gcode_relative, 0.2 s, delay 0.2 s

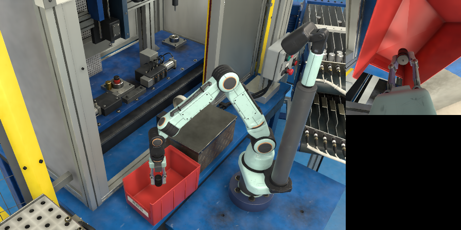R 357 36 104, 0 0 -100, -100 0 0, 25. Camera 391 811 1017, -8 -77 -63, -99 10 0

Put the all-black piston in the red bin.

G91 G1 X-0.1 Y-0.7 Z-4.9 A0.0 B0.0 C0.0 S40.0
